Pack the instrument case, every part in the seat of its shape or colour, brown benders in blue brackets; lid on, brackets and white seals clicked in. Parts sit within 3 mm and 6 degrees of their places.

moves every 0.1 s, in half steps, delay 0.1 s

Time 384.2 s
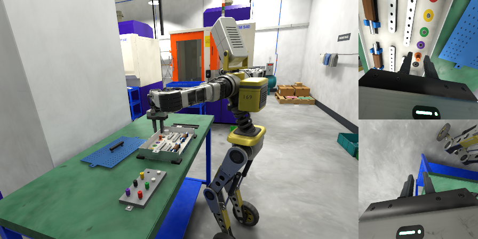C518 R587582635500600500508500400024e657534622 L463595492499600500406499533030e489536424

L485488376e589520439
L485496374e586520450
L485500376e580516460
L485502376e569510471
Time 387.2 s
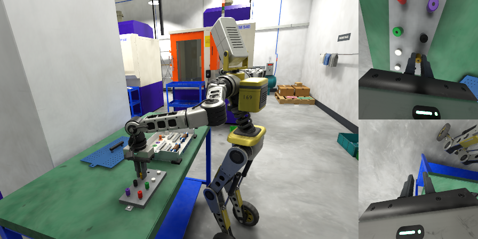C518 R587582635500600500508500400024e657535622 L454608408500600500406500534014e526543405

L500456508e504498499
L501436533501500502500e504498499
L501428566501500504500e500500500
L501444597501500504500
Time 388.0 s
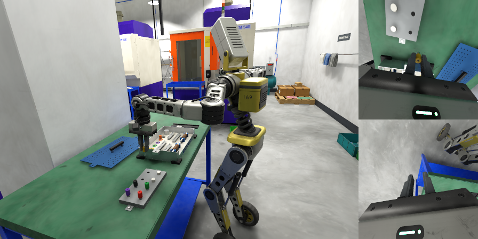C518 R587582635500600500508500400024e657534622 L454591436495600501406494533014e523542405

L502512630504500507500e443496519
L499528622504500507500e436488525
L501544605503500503500e439488527
L502552568
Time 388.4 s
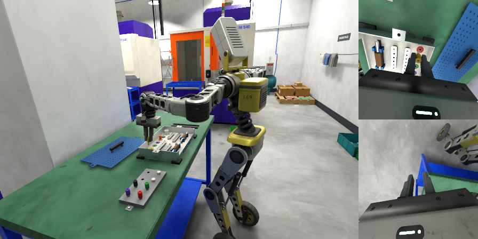C518 R587582635500600500508500400024e657534622 L455594464490599503406489533014e510540410

L500548531502502501500
L500530508
L500510500
hold
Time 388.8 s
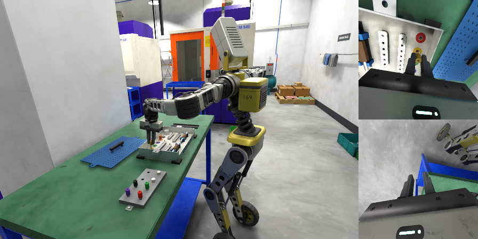C518 R587582635500600500508500400024e657534622 L455604474489599505407488534014e503539413

hold
L500504500
L500508500498498501500
L500508500
L500506500
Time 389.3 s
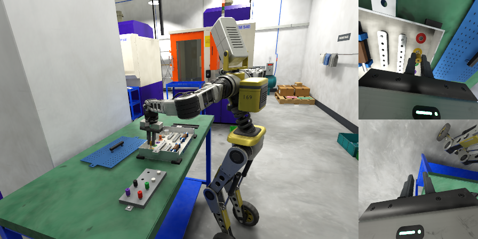C518 R587582635500600500508500400024e657534622 L455605473488599504406488533014e503539413

hold
L501502498
L500504500498500494500
L498506501494500487500
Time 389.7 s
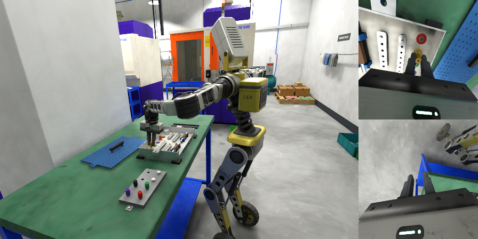C518 R587582635500600500508500400024e657534622 L455605473488599504406488533014e503539413

L496508501494500485500
L496510501494500487500
L498510501496500493500
L498510501499500498500
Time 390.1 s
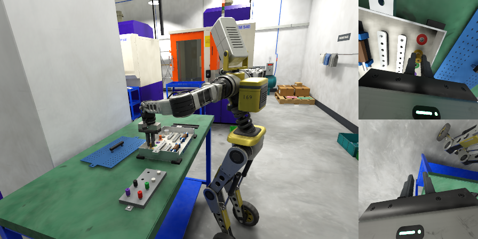C518 R587582635500600500508500400024e657534622 L454607474499600500406499533014e497538417

L500506500
hold
hold
L500502500500500500515
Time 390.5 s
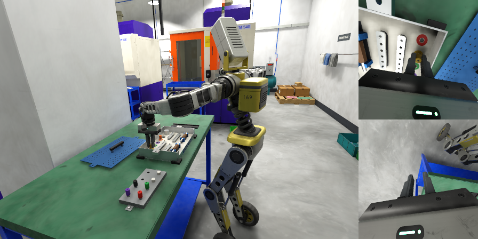C518 R587582635500600500508500400024e657534622 L454608474499600500406500533014e497538417

L500502500500500500509
hold
hold
hold
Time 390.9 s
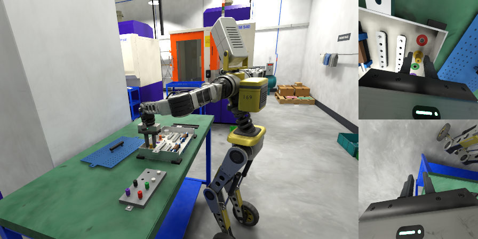C518 R587582635500600500508500400024e657534622 L454609474500600500406500533029e497538417

L500500500500500500504
hold
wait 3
L499470496
L498444484500500500507
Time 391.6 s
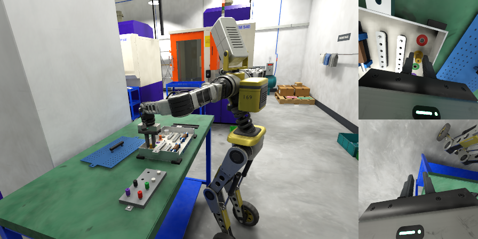C518 R587582635500600500508500400024e657534622 L455608473500600499406500533023e497538417

L497446441
L496464398e566516462
L493482373e575520461
L492496368e570518469
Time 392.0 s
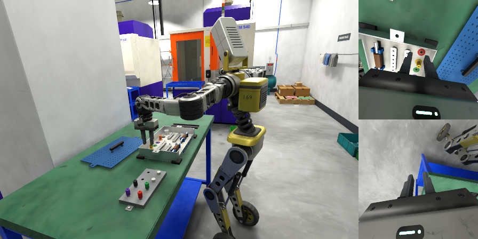C518 R587582635500600500508500400024e657534622 L453598458499600500406500533030e506540412

L491500366
L493500365
L494500367
L492500368e523504494
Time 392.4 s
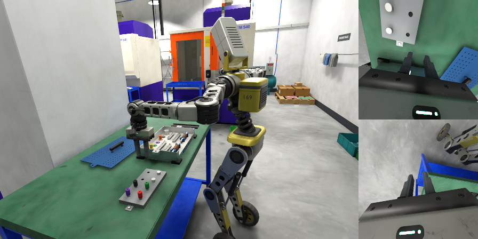C518 R587582635500600500508500400024e657534622 L452597428500600500406500533030e520542406

L492502370e510504497
L492506378500500500500
L495516410
L494524448
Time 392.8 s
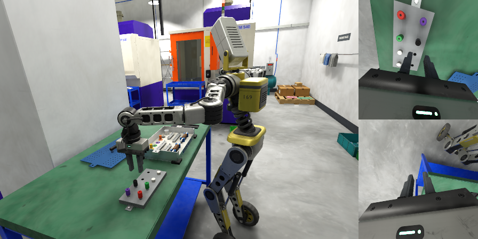C518 R587582635500600500508500400024e657534622 L451598401500600501406500533030e523542405

L496518478
hold
hold
hold
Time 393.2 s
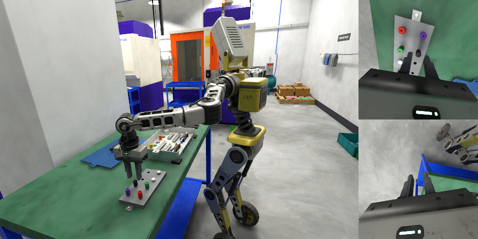C518 R587582635500600500508500400024e657534622 L450601396500600501406500533030e522542406

L498516501
L498532501
L499534502
L501526502
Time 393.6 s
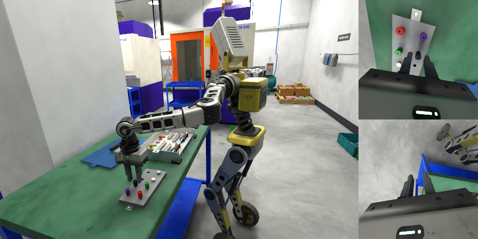C518 R587582635500600500508500400024e657534622 L450606396500600500406500533030e521543406

L500514500
hold
hold
L500500500500500500470
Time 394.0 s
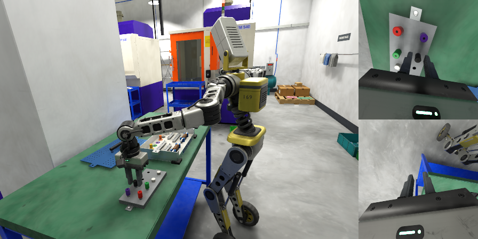C518 R587582635500600500508500400024e657534622 L450608397500600500406500533030e521543406

hold
hold
hold
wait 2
L500482500
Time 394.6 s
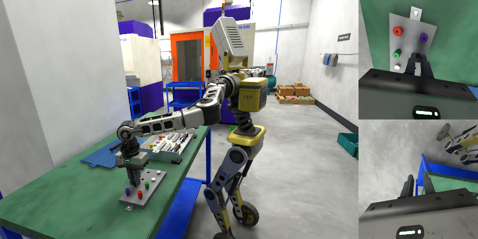C518 R587582635500600500508500400024e657534622 L450608397500600500406500533014e521543406

L501458504e508500498
L505432526499500498500e510498497
L508418552
L511430582
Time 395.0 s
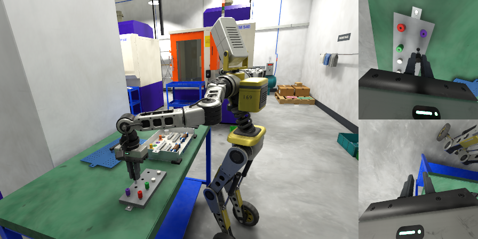C518 R587582635500600500508500400024e657534622 L450600399500600500406500533014e522543405

L517452609499500496500
L518476623498500494500
L520492629e481500505
L520498631501500496500e468504511
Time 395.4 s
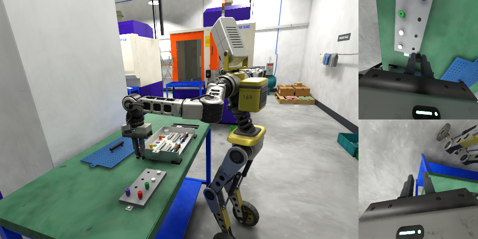C518 R587582635500600500508500400024e657534622 L453588421502600498406502533014e522540405

L520500631501500496500e458498513
L518502630499500496500e447492518
L520502629498500494500
L520500631
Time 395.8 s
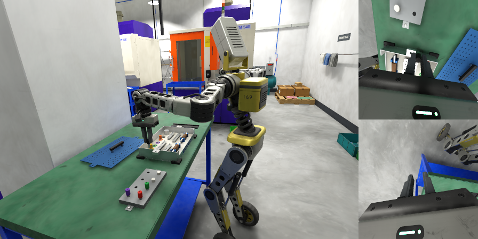C518 R587582635500600500508500400024e657534622 L458588449504600497406505533014e514540408

L520502631501500496500
L520500629498500494500
L520502629
L519508627501500496500
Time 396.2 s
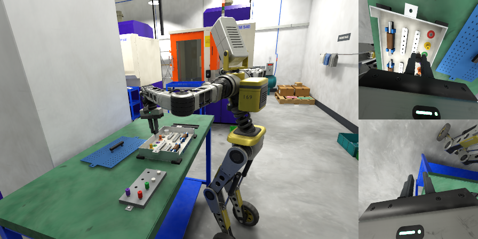C518 R587582635500600500508500400024e657534622 L462588477508600496406509533014e496537418

L518518623
L515540612499500498500
Re500502500 L515560593499500498500e449500580
L509562556
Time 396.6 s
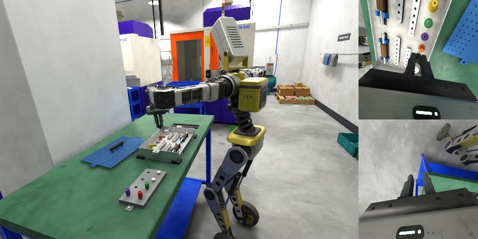C518 R587582635500600500508500400024e657534622 L466593504510599495406511533014e479535437

L502550522
L501530504
hold
hold
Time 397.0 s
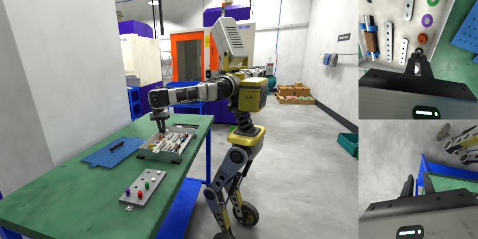C518 R587582635500600500508500400024e657534622 L468603512511599495406512533014e474537444

hold
L498504499
L498508499499502498500
L500508500
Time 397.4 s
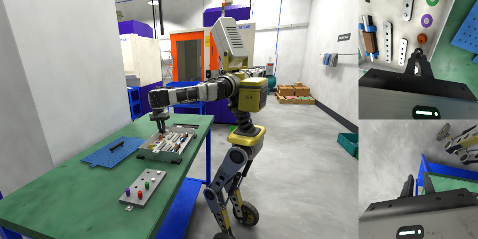C518 R587582635500600500508500400024e657534622 L467604511511599495406512533014e474537444

L500506500
L498504501
L496502501501498502500
L500504500502498508500
